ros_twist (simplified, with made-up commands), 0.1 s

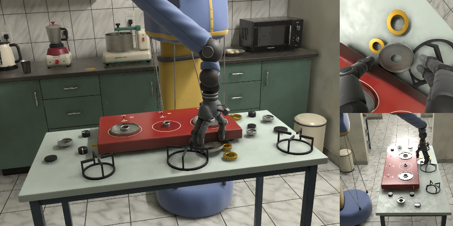R 852 -337 44, -1 1 -100, 35 -94 -1, 113, tips 0 -68 177, 15 67 178, -15 67 178. Base. Camera 1953 -950 632, -87 35 -34, 39 92 -5

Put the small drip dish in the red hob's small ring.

twist: {linear: {x: 0.003, y: -0.006, z: -0.012}, angular: {x: 0.00, y: 0.00, z: 0.00}}
gripper: {position: 0.114}
thumb: {thumb_x: 0.000, thumb_y: 0.000, thumb_z: 0.000}
index: {index_x: 0.000, index_y: 0.000, index_z: 0.000}
middle: {middle_x: 0.000, middle_y: 0.000, middle_z: 0.000}
cmd_vel: {linear: {x: 0.000, y: 0.000}, angular: {z: 0.00}}
